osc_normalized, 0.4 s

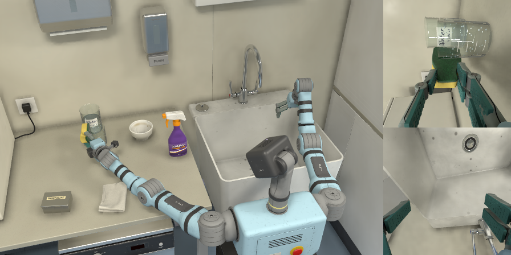R 599 -325 962, 42 -8 -90, 20 98 0, 120. L 697 588 929, 93 34 -15, -14 -6 -99, 36. Camera -833 472 2077, 78 -18 -60, -24 -97 -2

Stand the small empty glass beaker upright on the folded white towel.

[0.000, 0.000, 0.000, 0.000, 0.000, 0.000, -1.00, -0.067, -0.060, -0.003, 0.000, 0.003, -0.276, 0.41]
